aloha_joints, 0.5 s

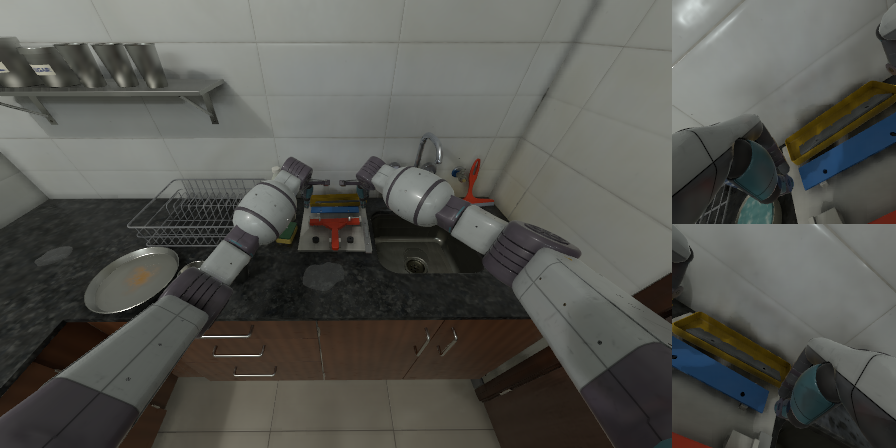R joints 85 24 -71 67 33 -63 51, 956 -118 69, 7 -6 -100, 100 -6 7, 0, tips 22 45 153, 24 71 155, 9 54 93. L joints 69 13 -36 67 13 -70 31, 956 123 69, 7 5 -100, -100 -6 -7, 0, tips 22 -45 153, 24 -70 155, 8 -54 93. Torso joints 508. Base. Head 0 42. Camera 180 0 645, 74 0 -67, 0 -100 0
[1.206, 0.233, -0.621, 1.178, 0.228, -1.228, 0.534, 0.00, 0.022, -0.045, 0.153, 0.024, -0.070, 0.155, 0.008, -0.054, 0.093, 1.478, 0.419, -1.231, 1.177, 0.578, -1.096, 0.886, 0.00, 0.022, 0.045, 0.153, 0.024, 0.071, 0.155, 0.009, 0.054, 0.093, 0.508, 0.000, 0.000, 0.000, -0.002, 0.735]

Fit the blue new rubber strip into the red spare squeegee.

[1.192, 0.228, -0.627, 1.162, 0.206, -1.208, 0.547, 0.00, 0.022, -0.045, 0.153, 0.024, -0.070, 0.155, 0.008, -0.054, 0.093, 1.458, 0.405, -1.230, 1.140, 0.566, -1.072, 0.886, 0.00, 0.021, 0.045, 0.153, 0.024, 0.071, 0.155, 0.008, 0.054, 0.093, 0.508, 0.000, 0.000, 0.000, -0.002, 0.735]
